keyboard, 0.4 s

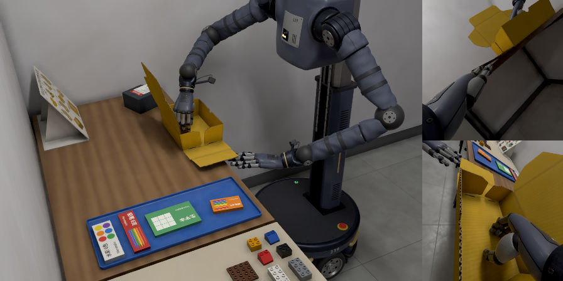R -135 915 1632, 0 100 0, -20 0 -98, 41, tips 15 18 124, 21 74 125, 4 74 125, -12 74 121, -27 77 109. L 95 1002 1392, -61 79 1, 79 61 -2, 29, tips 55 -104 75, 27 -143 97, 4 -153 102, -17 -142 102, -40 -123 85. Base. Camera 1733, -3 52 85, 100 5 0

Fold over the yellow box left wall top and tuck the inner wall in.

R> x3 thumb 0 1 0 L> a29 r67 w2 k1 e8 l6
